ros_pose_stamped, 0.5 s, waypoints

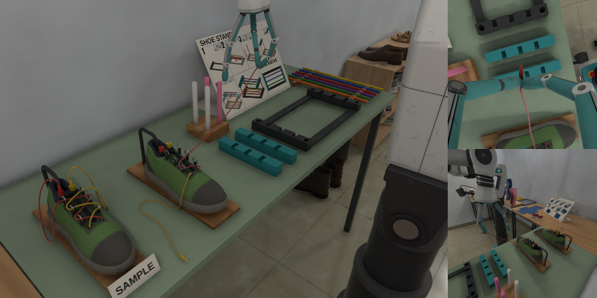R 473 -303 1094, -6 -16 -99, -65 76 -9, 67, tips 0 -8 200, 3 2 198, -93 53 195. Camera -10 487 1419, 51 -67 -54, -80 -61 1
pose: {position: {x: 0.4734, y: -0.3028, z: 1.0940}, orientation: {x: 0.341, y: -0.936, z: 0.066, w: 0.056}}
gripper: {position: 0.0666}
thumb: {thumb_x: 0.0000, thumb_y: -0.0082, thumb_z: 0.1998}
index: {index_x: 0.0032, index_y: 0.0024, index_z: 0.1980}
middle: {middle_x: -0.0925, middle_y: 0.0534, middle_z: 0.1952}

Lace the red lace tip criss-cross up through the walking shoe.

pose: {position: {x: 0.4720, y: -0.3073, z: 1.0976}, orientation: {x: 0.341, y: -0.936, z: 0.066, w: 0.056}}
gripper: {position: 0.0651}
thumb: {thumb_x: 0.0000, thumb_y: -0.0048, thumb_z: 0.1989}
index: {index_x: -0.0032, index_y: -0.0044, index_z: 0.1942}
middle: {middle_x: -0.0928, middle_y: 0.0534, middle_z: 0.1951}
